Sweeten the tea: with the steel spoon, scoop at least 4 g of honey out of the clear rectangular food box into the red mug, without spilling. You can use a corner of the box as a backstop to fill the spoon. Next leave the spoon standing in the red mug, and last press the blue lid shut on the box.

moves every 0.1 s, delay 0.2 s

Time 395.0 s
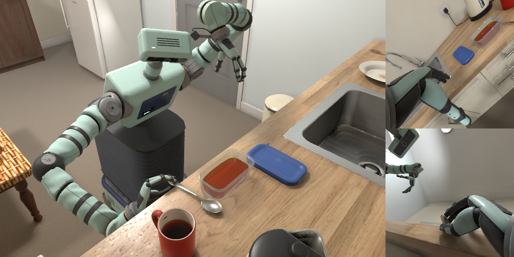C538 R486656390595492530488401510005t513530605i520548606m505548605e392658410 L532615473500600500430500571080t513510603i518411604m503410605e551593553

Rt500505500i500494500m500495500
Ri500498499m500499499
Rt501511495i498494497m500495496
Rt503522489i497490495m499490494
Rt504529484i496487493m499487493
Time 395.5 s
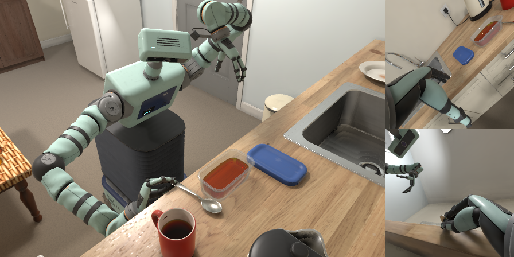C538 R486656391595492530488401510000t513533605i520543606m505544605e392658410 L532615474500600500430500571080t513510603i518411604m503410605e551593553

R498495500t504528485i497488493
R495489498t504528485i495487493m499487493
R493482498499501500500
R492475500500502500500
R493468501501503500500
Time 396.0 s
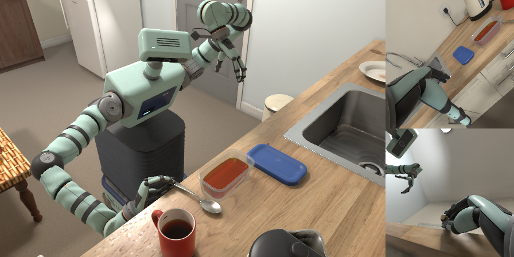C538 R484653389595492529489401511000t513534604i522542605m506544605e390656411 L532615473500600500430500571080t513510603i518411604m503410605e551593553

R494462502501505500500
R498460505502509500500
R505460510503513499500
R513467515503515500500
R519478519504517500500
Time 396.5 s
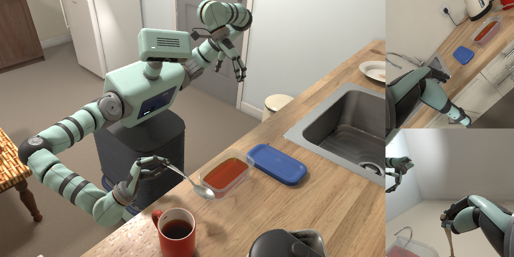C538 R484631391599491512490401508000t513535604i522542605m507544605e383643416 L532615474500600500430500571080t513510603i518411604m503410605e551593553

R523486521504518500500
R525489522504517501500
R526490523504517501500t505528485i493486493m497486492e513506492
R526489523504518500500
R526490522504517501500
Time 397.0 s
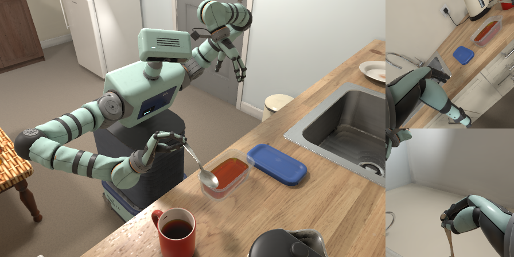C538 R498624401597492478492400503000t513535604i522542605m506544605e384641416 L532615473500600500430500571080t513510603i518411604m503410605e551593553

R526492521504517501500
R526493519504518501500
R528495517504518501500
R529496517504517501500
R529496516504517501500
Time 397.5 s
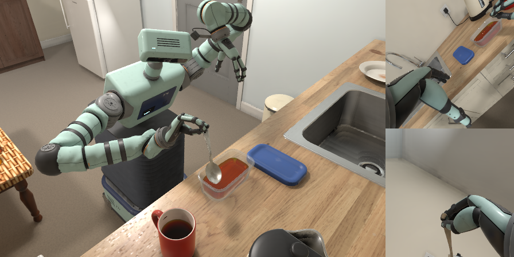C538 R511621408587496450494400497000t513535604i522543605m505543605e404651407 L532615473500600500430500571080t513510603i518411604m503410605e551593553

R528497514504518501500e564514500
R527499512504518501500i494484492m499487492
R527500510504517500500
R528502508504517500500
R528502507503517501500
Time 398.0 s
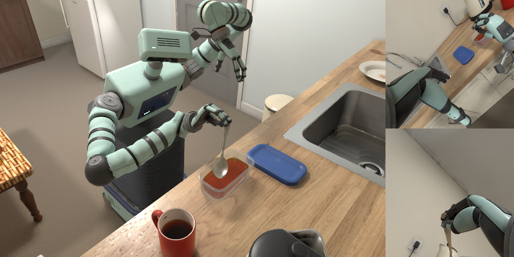C538 R528622414563503422493401490000t514535604i520544606m505543605e438659408 L532615474500600500430500571080t513510603i518411604m503410605e551593553

R526501507503517501500
R522500507503515500500
R517500505503511500500e529500519
R509500503502506500500
R502498502500502500500t503527486i496482491m499489493
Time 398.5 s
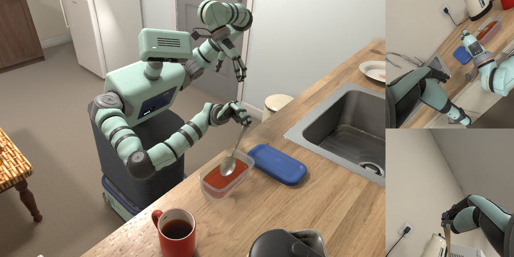C538 R540623415541509409491401486000t514535604i519544606m505542605e463662419 L532615474500600500430500571080t513510603i518411604m503410605e551593553

hold
R499499501
hold
hold
hold
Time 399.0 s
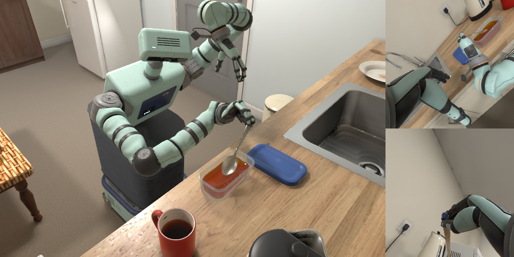C538 R541624416539509409491401486000t514535604i520544606m506542605e464662420 L532615474500600500430500571080t513510603i518411604m503410605e551593553

hold
hold
hold
hold
Rt502527486
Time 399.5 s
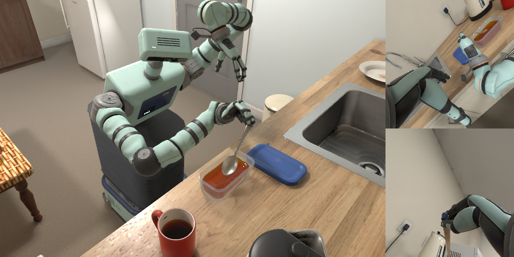C538 R541624416540509409491401486000t514535604i520544606m506542605e464662420 L532615474500600500430500571080t513510603i518411604m503410605e551593553

hold
hold
hold
hold
hold
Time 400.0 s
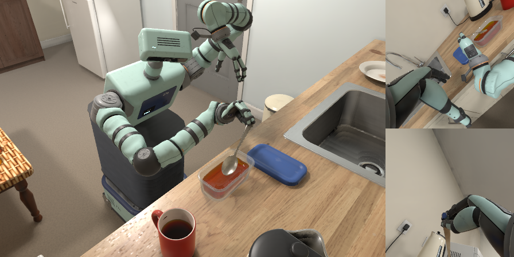C538 R541624416539509409491401486000t514535604i520544606m506542605e464662420 L532615474500600500430500571080t513510603i518411604m503410605e551593553

hold
hold
R493501501497497500500t501527486i496483492m498489494
R487505501495493500500
R483506500494491499500
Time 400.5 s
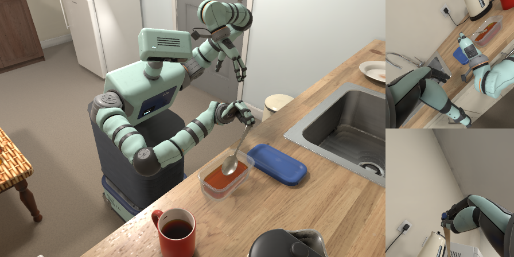C538 R539624416543506410491401489000t514535604i520544606m506543605e462662419 L532615474500600500430500571080t513510603i518411604m503410605e551593553

R482507501493491499500
R484508501493492499500
R487509499494494499500
R491508498495496500500
R495506497496498501500
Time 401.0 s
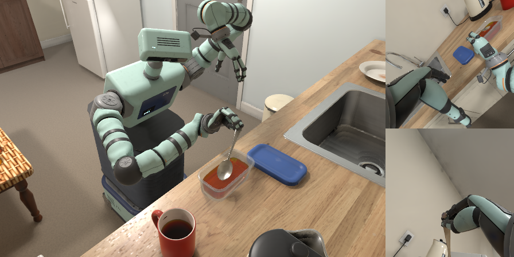C538 R532629416556496417491400499000t514535604i520544606m505543605e448664411 L532615474500600500430500571080t513510603i518411604m503410605e551593553

R497506497497500501500
R498507497t500526486i495482491m499488493
R497506496498500500500
R497506496497500501500
R497506497e495499498
